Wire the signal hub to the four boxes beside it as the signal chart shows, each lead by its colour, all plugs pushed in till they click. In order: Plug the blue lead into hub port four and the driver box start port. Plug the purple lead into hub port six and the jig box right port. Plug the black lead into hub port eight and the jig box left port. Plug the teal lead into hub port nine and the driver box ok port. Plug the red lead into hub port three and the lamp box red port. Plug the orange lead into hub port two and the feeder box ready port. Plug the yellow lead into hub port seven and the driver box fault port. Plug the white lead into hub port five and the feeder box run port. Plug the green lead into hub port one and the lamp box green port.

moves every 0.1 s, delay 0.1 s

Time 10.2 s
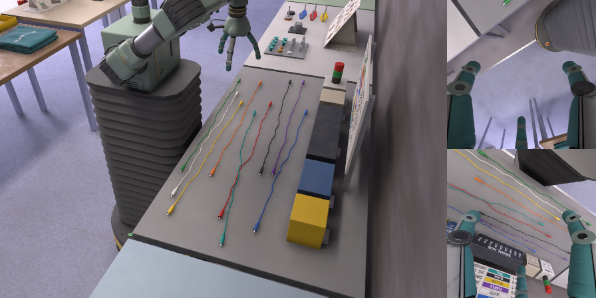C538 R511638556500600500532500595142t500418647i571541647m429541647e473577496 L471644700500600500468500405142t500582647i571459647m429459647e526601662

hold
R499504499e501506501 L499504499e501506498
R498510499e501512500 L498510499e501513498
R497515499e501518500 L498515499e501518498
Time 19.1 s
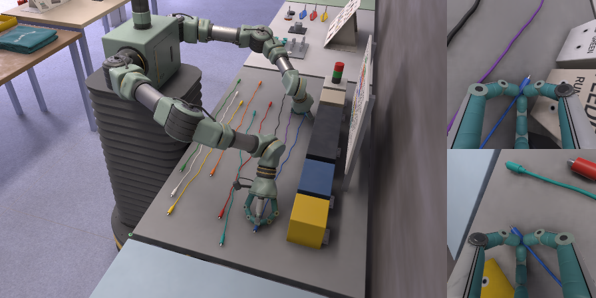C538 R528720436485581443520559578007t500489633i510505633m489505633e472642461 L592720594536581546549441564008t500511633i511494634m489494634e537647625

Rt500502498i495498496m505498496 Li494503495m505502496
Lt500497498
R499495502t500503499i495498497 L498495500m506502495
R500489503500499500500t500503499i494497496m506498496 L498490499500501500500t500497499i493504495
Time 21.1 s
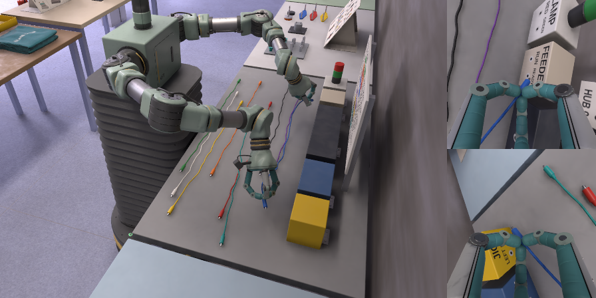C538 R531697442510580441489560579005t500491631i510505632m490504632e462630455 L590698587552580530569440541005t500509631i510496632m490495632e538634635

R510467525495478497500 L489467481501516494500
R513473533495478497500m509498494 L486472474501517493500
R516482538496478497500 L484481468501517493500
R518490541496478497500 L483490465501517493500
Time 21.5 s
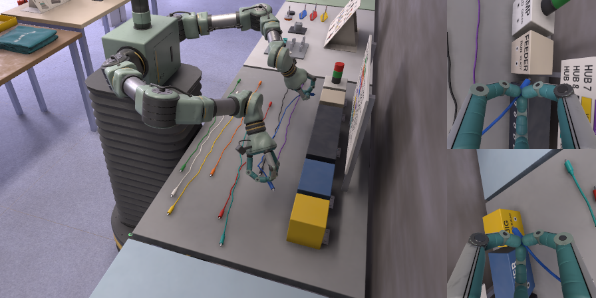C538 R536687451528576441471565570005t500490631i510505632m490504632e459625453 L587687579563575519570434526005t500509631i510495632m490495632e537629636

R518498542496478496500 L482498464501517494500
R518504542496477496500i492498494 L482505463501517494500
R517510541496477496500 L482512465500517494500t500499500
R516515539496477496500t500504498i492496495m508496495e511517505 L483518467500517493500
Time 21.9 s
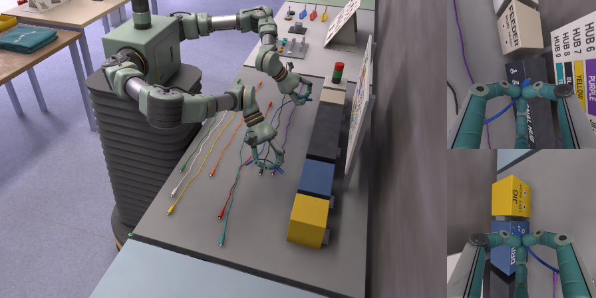C538 R543687466547572448456570557005t500490631i510505632m490505632e461627454 L581687565571570506569428511005t500509631i510495632m490495632e537629631

R514521537496478496500e510521504 L484523471500517493500t500496498i492504495
R513526534496478496500e508523503 L486527474501517493500
R511531529496477496500t500504498i491496494 L488531478501517494500m508504495
R509535524495477496500t500504498m509496494 L490535482501517494500t500496497
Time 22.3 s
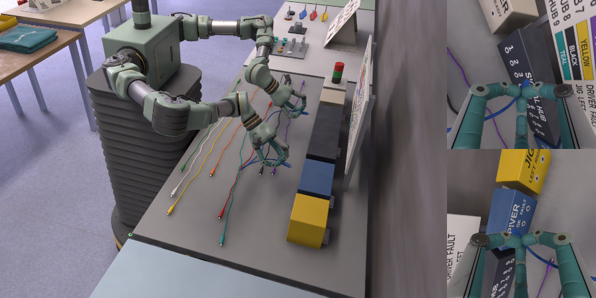C538 R550694479563567460446575540003t500492630i509504633m491504632e464633456 L576695554577563491563423496004t500509631i509495633m490495632e538637627

R506534518496480497500i490496493m510496493 L493533488500515494500
R503530512497483497500t500505498i489495492m511495492 L495529493500513495500
R501525507498488498500t500505497i488495491m512495491 L497523498500509496500t500497499
R500520504 L498519500500505498500i491503494
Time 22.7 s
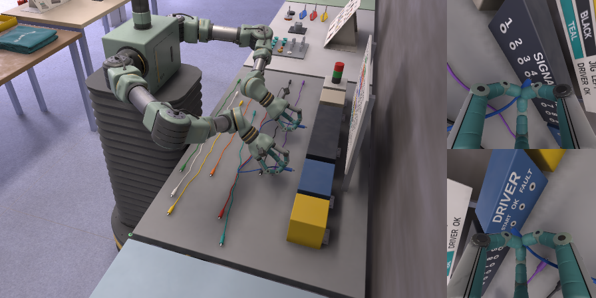C538 R552707485573563473442578522002t500493630i509504633m491504633e464643455 L574707549578558478556419484002t500507630i510496632m491496632e538648628

R500513502m512494491 L498512500
R500505501500499499500
R499500501
hold
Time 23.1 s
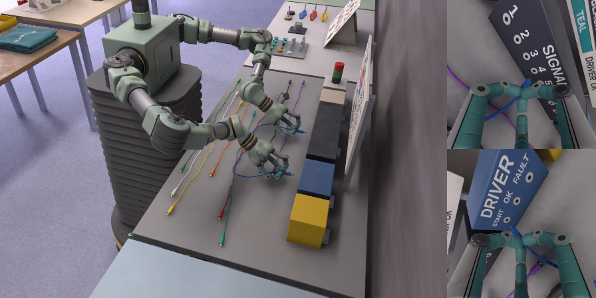C538 R553711486575562476441579519002t500494630i509504633m491504633e463647454 L574711549578558475555418483002t500507630i509496633m491496632e537652628

hold
hold
hold
Rt500504499i489496493m510495493
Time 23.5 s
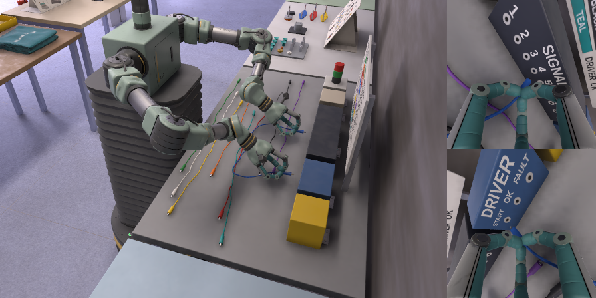C538 R553711486575561476442579519002t500494630i509504633m491504633e463647454 L574711549578558475555418483002t500507630i509496633m491496632e537652628

hold
Rt500504498
Ri489495492m511495492
R502499500500501502500 L502498501500501501500
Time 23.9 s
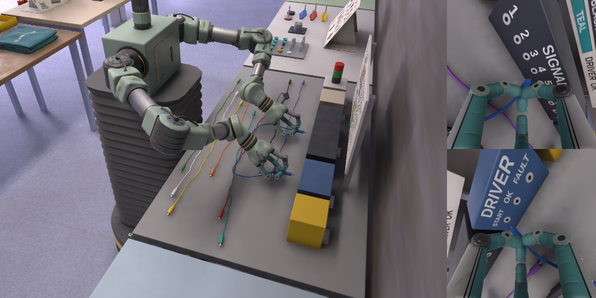C538 R553711486575562476442579519002t500494630i509504633m491504633e463647454 L574711549578558475555418483002t500507630i509496633m491496632e537652628

R507499499501501504500 L507499500501501502500
R511499498501501505500 L510498500501501502500
R511499499502501505500 L510499499501501502500
R510500498 L509499499500501502500
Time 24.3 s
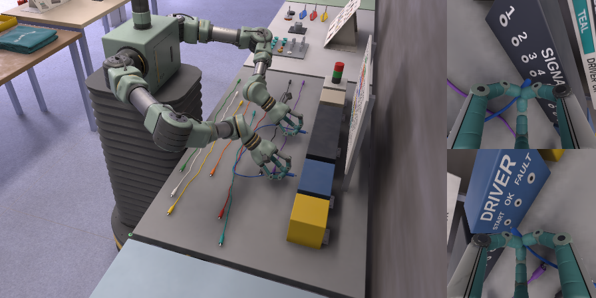C538 R555712485572565476438576521002t500494630i509504633m491504633e465646455 L576711548576559475556420481002t500507630i509496633m491496632e537651628

R509499498 L509498498
R510498497 L510498498
R510497497 L511498497
R511497497 L511498498
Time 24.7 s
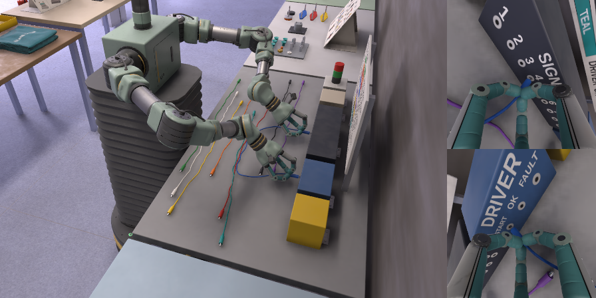C538 R559712484570567476437574522002t500494630i509504633m491504633e467645457 L580712547575561475558421481002t500507630i509496633m491495632e538650628

R512497496 L513497498t500497499i490505493m509505494
R514498496t500505497i487493490m512493490 L514498498t500496498i489506492m510506492
R515498495 L515498497m512507492
R514499495t500504498 L514499497i488507492
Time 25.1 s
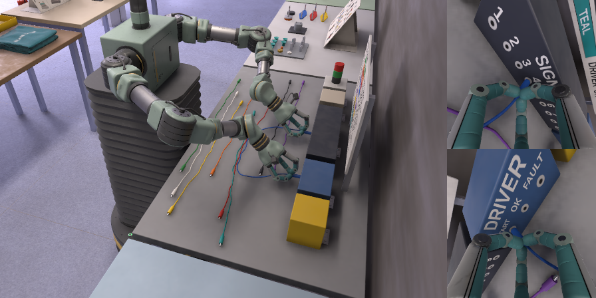C538 R561712483570567476437574522002t500495630i509505633m491506633e468644458 L582711547575561474558421481002t500505630i509495633m490494632e537650627

L511499499
R506499498 L507499500
R500500500 L501499501
R497500501 L497499502e500498500
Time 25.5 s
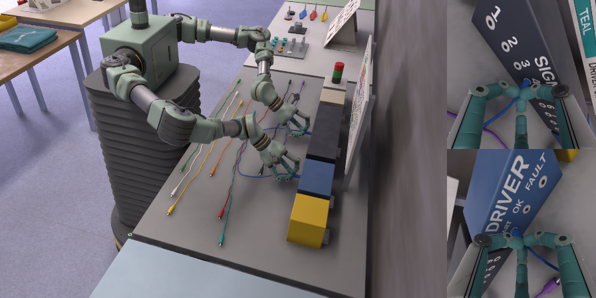C538 R561712483570567476437574522002t500496629i509506633m491506633e469644459 L582711546575561474558421481002t500505629i509494632m490494633e537650627

R495500502 L495499503e500498500
R495499502 L495498503t500496498i488507491m512507491
hold
Lt500496498i489506492m511505492
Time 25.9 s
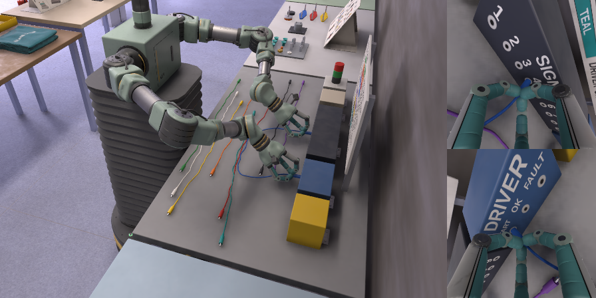C538 R561712483570567476437574522001t500494630i509505633m491505633e468644458 L582712547575561475558420481002t500506630i509496633m491495633e538649627

Li490505493m510505493
Li489505492m511505492
L498498502t500495497i488506491m512506491
Lt500494496i487506490m513506490
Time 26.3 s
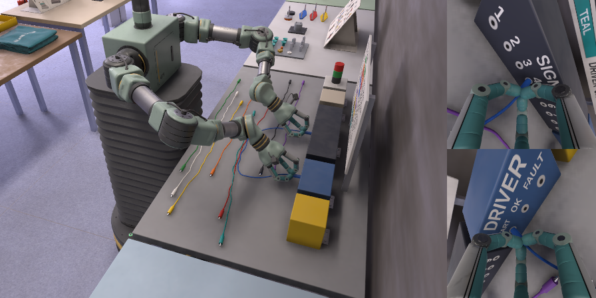C538 R561712483571567476437575522001t500494630i509504634m491504633e468644458 L581712547575561475557420481002t500506631i509496634m491496634e538649627

Rm513494490
Rt500503498i489495491m510495492 Lt500496497i489505491m511505491
Rt500496500i497500495m503499495 Lt500503499i497500495m503500495
Rt500489502i505504498m495504498 Lt500511502i505496498m495496498
Rt500488503i507506500m493506500 Lt500512503i507494500m493494500
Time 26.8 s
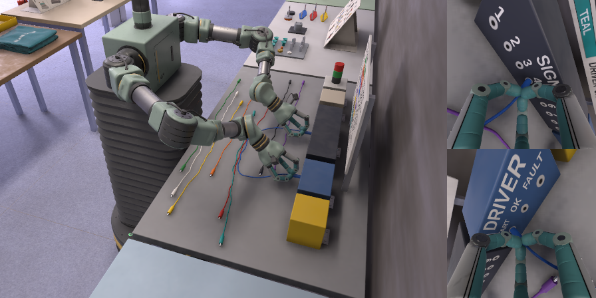C538 R560712483570567476437574522003t500492630i509503632m491504632e468644458 L581712547575561475558420481003t500508630i509496632m490496632e537649627

Rt500491502i508507501m492506501 Lt500509502i508494501m492494501
Ri505503501m495503501 Li505497501m496497501
Rt500499500i502501500m498501500 Li502499500
R499499501
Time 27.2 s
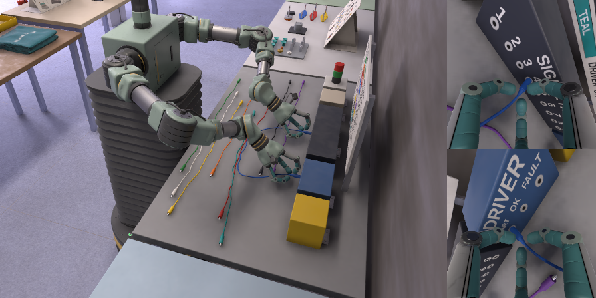C538 R560712484570567476437574522023t500481633i517510633m483510632e467644458 L581711547575561475558420481022t500519633i517490633m483490633e537649628

R498496501 L497492503
R496491502 L494481506
R495484503500505500500 L493469516500495501500
R493479504501512501500 L494463528499487502500
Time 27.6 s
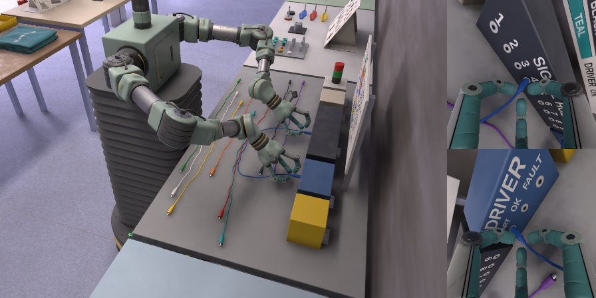C538 R559711484570567476437574522023t500481633i517510633m483510632e467644457 L580708548575561475558420481023t500519633i517490633m483490633e538648628

R493477506502519502500 L497464540499481504500
R493477506503522502500 L501470548498479504500
R493477508503522502500 L504477553498478504500e498478521
R492478509503522502500e521479521 L506483555498478504500
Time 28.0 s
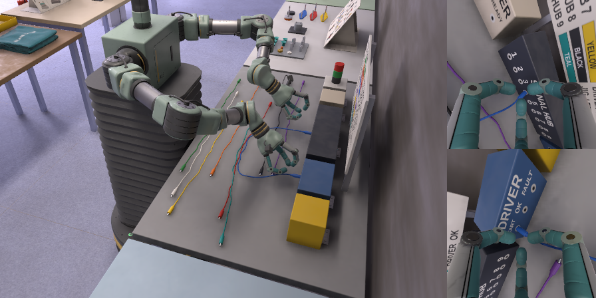C538 R557703485562569463442572538023t500481633i517510633m483510632e471639460 L580696562577563490563423496023t500519633i517490633m483490633e538639634

R492479510503522502500e522479523 L507487556499477505500
R493477511502522501500e523476526 L508489557499477505500
R493481514502522502500 L509493557498478504500
R493485516503522502500 L509498557498478504500
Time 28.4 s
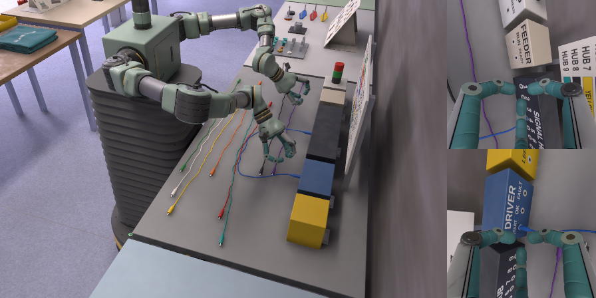C538 R554696488549571451454570555023t500481633i517510633m483510632e478632467 L582692583573568509566427516023t500519633i517490633m483490633e537632643

R494488519503522502500 L510498557498478504500
R494491521503522502500 L511499556499478505500
R494496522503522502500 L511501556499478505500
R495500522503522502500 L511502555499478504500
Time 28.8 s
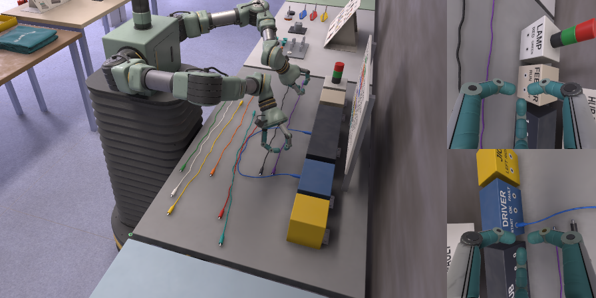C538 R552693494533575442469567568023t500481633i517510633m483510632e486625479 L586692604564572526563431535023t500519633i517490633m483490633e535630653

R496505521503522502500 L511504555498478504500
R497508520503522501500 L511506555498478504500
R498511518503522501500 L511507555498478504500
R498514517503522501500 L511509554499478504500
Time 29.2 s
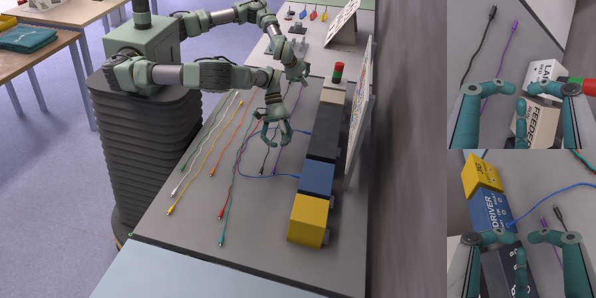C538 R550695502515577438488563576023t500481633i517510633m483510632e493622492 L591695624551576540555435553023t500519633i517490633m483490633e533630661

R499516515503522502500 L511511553499478504500
R498518512503522502500 L511514552498478504500
R498518509503520502500 L510515547498480504500
R498516506502517501500 L508516540499483503500
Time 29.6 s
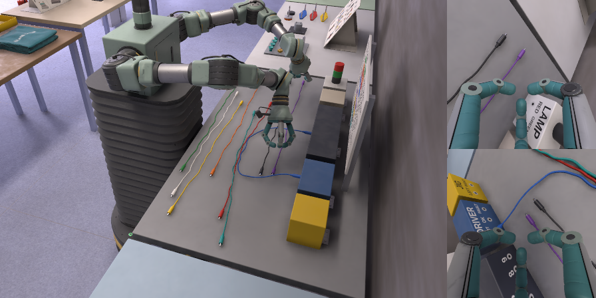C538 R550701507496580440508561579023t500481633i517510633m483510632e498626503 L595700644535579550541439568023t500519633i517490633m483490633e531632666

R498513504502513500500 L505515528499487502500
R498509501502510500500 L503514517500490501500
R498505500501506500500 L500509508500494501500
L499504502
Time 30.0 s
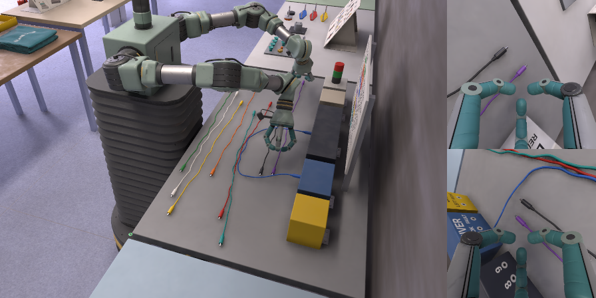C538 R550706509486581443520559578023t500481633i517510633m483510632e501632509 L597706654524581554532441574023t500519633i517490633m483490633e531637667

hold
hold
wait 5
R498499498
L498497498
